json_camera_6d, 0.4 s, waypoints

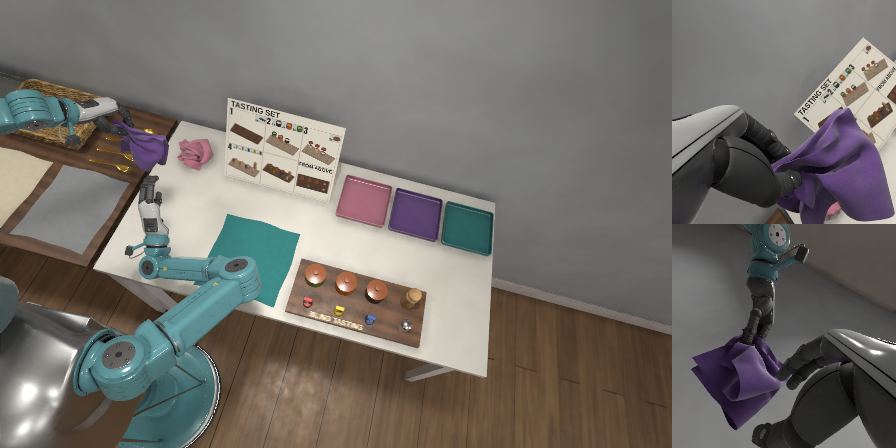R -515 -102 1052, -7 -82 57, 11 -58 -81, 53, tips 15 13 125, 21 80 125, 4 81 125. L -571 -253 1000, 9 35 93, -55 80 -25, 0, tips 17 -43 122, 21 -58 125, 4 -56 124. Base. Camera 2051, 10 -45 -89
{"right": {"position": [-0.515, -0.102, 1.052], "rotation": [-0.991, -0.005, -0.132, 0.111, -0.579, -0.808], "gripper": 0.053, "thumb": [0.015, 0.013, 0.125], "index": [0.021, 0.080, 0.125], "middle": [0.004, 0.081, 0.125]}, "left": {"position": [-0.571, -0.253, 1.000], "rotation": [0.832, 0.488, -0.262, -0.547, 0.800, -0.246], "gripper": 0.000, "thumb": [0.017, -0.043, 0.122], "index": [0.021, -0.058, 0.125], "middle": [0.004, -0.056, 0.124]}, "base": [0.000, 0.000, 0.000]}

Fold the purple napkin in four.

{"right": {"position": [-0.539, -0.097, 1.050], "rotation": [-0.995, -0.027, -0.094, 0.097, -0.358, -0.929], "gripper": 0.054, "thumb": [0.015, 0.012, 0.125], "index": [0.021, 0.081, 0.125], "middle": [0.004, 0.082, 0.125]}, "left": {"position": [-0.568, -0.266, 0.975], "rotation": [0.851, 0.446, -0.278, -0.515, 0.813, -0.271], "gripper": 0.000, "thumb": [0.018, -0.064, 0.112], "index": [0.020, -0.040, 0.117], "middle": [0.005, -0.049, 0.121]}, "base": [0.000, 0.000, 0.000]}
